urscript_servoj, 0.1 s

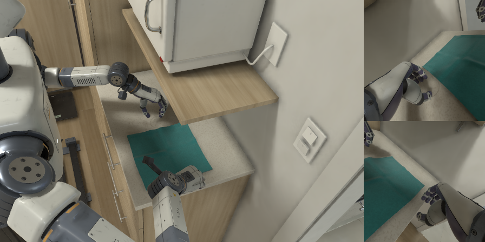R joints 63 50 -102 118 10 -47 86, 478 -102 878, 10 20 -97, 94 31 16, 35, tips 15 21 124, 21 72 125, 4 72 125, -12 72 122, -27 74 109. L joints -4 39 -10 117 39 -54 8, 480 239 878, 12 -16 -98, -94 31 -16, 35, tips 15 -22 124, 21 -72 125, 4 -72 125, -12 -72 122, -28 -74 109. Torso joints 773. Base. Camera 196 -584 1778, 31 61 -73, 93 -37 8
servoj([1.0994, 0.8741, -1.7818, 2.0664, 0.1659, -0.8116, 1.5076]) # right
rq_move(161) # right
set_thumb([0.015, 0.021, 0.124]) # right
set_index([0.021, 0.072, 0.125]) # right
set_middle([0.004, 0.072, 0.125]) # right
set_ring([-0.012, 0.072, 0.122]) # right
set_little([-0.027, 0.074, 0.109]) # right
servoj([-0.0733, 0.6789, -0.1764, 2.0412, 0.6758, -0.9472, 0.1327]) # left
rq_move(162) # left
set_thumb([0.015, -0.022, 0.124]) # left
set_index([0.021, -0.072, 0.125]) # left
set_middle([0.004, -0.072, 0.125]) # left
set_ring([-0.012, -0.072, 0.122]) # left
set_little([-0.028, -0.074, 0.109]) # left
set_torso([0.773])
set_base([0.000, 0.000, 0.0000])

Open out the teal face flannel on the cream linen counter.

servoj([1.1151, 0.7513, -1.8074, 2.0745, 0.2291, -0.9344, 1.4388]) # right
rq_move(187) # right
set_thumb([0.015, 0.026, 0.124]) # right
set_index([0.021, 0.067, 0.125]) # right
set_middle([0.004, 0.067, 0.125]) # right
set_ring([-0.012, 0.067, 0.122]) # right
set_little([-0.027, 0.069, 0.109]) # right
servoj([-0.0516, 0.6457, -0.2642, 2.0954, 0.5794, -1.0403, 0.1508]) # left
rq_move(184) # left
set_thumb([0.015, -0.026, 0.124]) # left
set_index([0.021, -0.068, 0.125]) # left
set_middle([0.004, -0.067, 0.125]) # left
set_ring([-0.012, -0.067, 0.122]) # left
set_little([-0.028, -0.069, 0.109]) # left
set_base([0.000, 0.000, -0.0002])
